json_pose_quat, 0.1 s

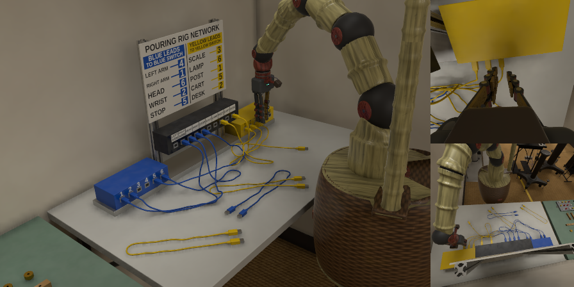R 547 -478 91, 0 0 -100, -35 -94 0, 22. Base. Camera -66 1212 864, 40 -80 -44, -90 -42 -6
{"arm": {"position": [0.547, -0.478, 0.091], "rotation": [0.001, 0.984, -0.176, 0.002], "gripper": 0.022}, "base": [0.000, 0.000, 0.000]}

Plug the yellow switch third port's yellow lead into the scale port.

{"arm": {"position": [0.529, -0.473, 0.095], "rotation": [0.001, 0.965, -0.261, 0.001], "gripper": 0.024}}
